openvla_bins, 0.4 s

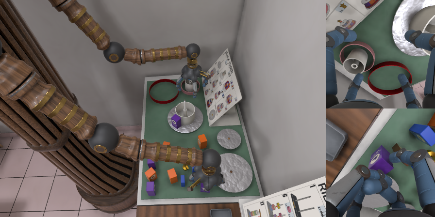R 211 369 1079, 9 60 79, 10 -80 59, 0, tips 0 19 149, 37 0 179, 0 -23 111, -37 0 179. L 185 -140 1402, 9 60 79, 13 78 -61, 136, tips 0 78 178, 78 0 179, 0 -78 179, -78 0 179. Base. Camera 1195, -9 -60 -79

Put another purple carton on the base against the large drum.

129 129 130 128 128 128 0 128 128 127 125 128 128 128 128 128 131 128 128 128 128 128 128 128 128 178 128 128 128 128 128 128 128 128 128 128 128 128 128 128 128
